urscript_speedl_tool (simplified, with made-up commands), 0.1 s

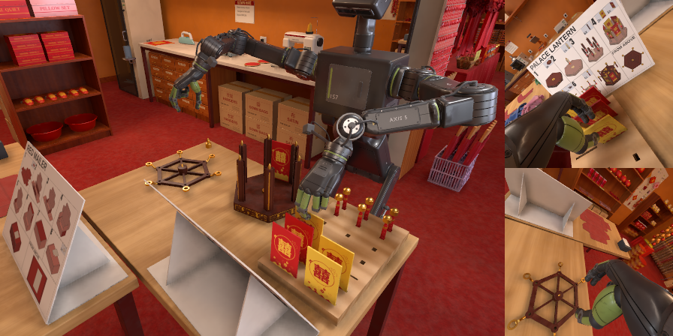R -236 382 1107, 0 100 -1, -96 0 -28, 52, tips 15 13 124, 24 81 126, 6 80 125, -10 40 66, -21 39 59. L 144 492 640, 0 100 0, 70 0 71, 24, tips 15 -28 125, 24 -67 126, 6 -67 126, -10 -40 66, -22 -39 60. Base. Camera 626, 0 50 87, 100 0 0

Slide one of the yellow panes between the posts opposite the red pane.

right: speedl(in_tool([0.000, 0.000, 0.000, 0.00, 0.00, 0.00]), a=5)
right: rq_move(116)
right: set_thumb([0.000, 0.000, 0.000])
right: set_index([0.000, 0.000, 0.000])
right: set_middle([0.000, 0.000, 0.000])
right: set_ring([0.000, 0.000, 0.000])
right: set_little([0.000, 0.000, 0.000])
left: speedl(in_tool([0.002, 0.000, 0.049, 0.00, 0.00, 0.00]), a=5)
left: rq_move(191)
left: set_thumb([0.000, 0.000, 0.000])
left: set_index([0.000, 0.000, 0.000])
left: set_middle([0.000, 0.000, 0.000])
left: set_ring([0.000, 0.000, 0.000])
left: set_little([0.000, 0.000, 0.000])
set_base([0.000, 0.000, 0.00])
